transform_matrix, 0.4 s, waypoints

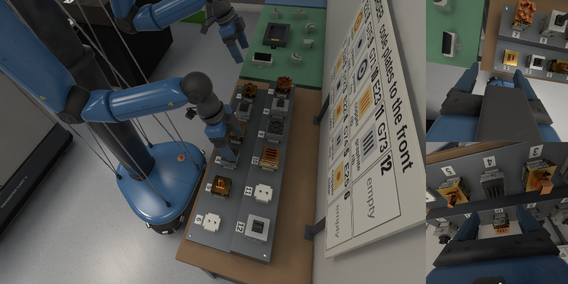R 513 -84 118, 41 3 -91, -8 100 0, 80. L 424 281 170, 42 3 -90, 7 -100 0, 80. Base. Camera 622 -439 685, -25 50 -83, 93 36 -7
right matrix: -0.910 -0.076 0.407 0.513 -0.070 0.997 0.029 -0.084 -0.408 -0.002 -0.913 0.118; gripper: 0.080
left matrix: 0.903 0.071 0.425 0.424 0.062 -0.998 0.033 0.281 0.426 -0.003 -0.905 0.170; gripper: 0.080
base: 0.000 0.000 0.000

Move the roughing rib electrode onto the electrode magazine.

right matrix: -0.911 -0.076 0.406 0.473 -0.071 0.997 0.028 -0.087 -0.407 -0.003 -0.913 0.099
left matrix: 0.903 0.071 0.425 0.424 0.062 -0.997 0.034 0.281 0.426 -0.004 -0.905 0.170
